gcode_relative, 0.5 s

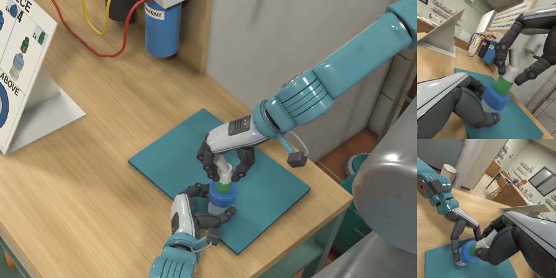R 449 -11 127, 0 0 -100, 71 71 0, 19, tips 16 27 124, 23 60 125, 4 63 125. L 451 -14 39, 0 -94 -34, -100 0 0, 35, tips 16 -20 124, 22 -68 125, 4 -71 125. Base. Camera -41 490 993, 49 -45 -74, -61 -79 8

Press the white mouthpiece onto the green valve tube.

T1 G91 G1 X-0.2 Y-0.5 Z4.9 A0.0 B0.0 C0.0 S4.6
T1 M100 (thumb) -0.4 -7.4 4.3
T1 M100 (index) 0.3 4.7 2.9
T1 M100 (middle) 0.3 2.3 1.5
T2 G91 G1 X0.0 Y0.0 Z0.0 A0.0 B0.0 C0.0 S20.0
